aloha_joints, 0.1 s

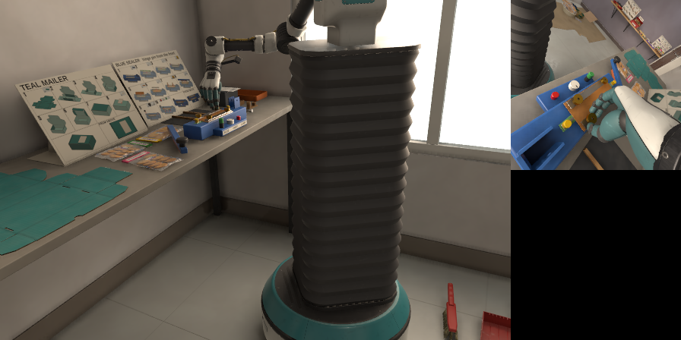R joints 11 42 77 77 -87 -84, 391 -419 865, 0 -1 -100, 27 96 -1, 18, tips 15 31 124, 24 64 125, 6 63 125, -10 40 66, -21 39 59. Torso joints 461. Base. Camera 405 1292 1277, -9 -92 -38, -99 11 -5
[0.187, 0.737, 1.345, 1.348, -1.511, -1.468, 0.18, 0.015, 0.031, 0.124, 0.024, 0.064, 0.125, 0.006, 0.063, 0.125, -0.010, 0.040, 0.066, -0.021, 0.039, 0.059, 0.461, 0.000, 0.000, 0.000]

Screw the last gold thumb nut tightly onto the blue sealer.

[-0.043, 0.827, 1.567, 1.336, -1.114, -0.956, 0.00, 0.017, 0.052, 0.117, 0.022, 0.055, 0.122, 0.005, 0.056, 0.121, -0.010, 0.040, 0.063, -0.020, 0.039, 0.056, 0.461, 0.000, 0.000, 0.000]
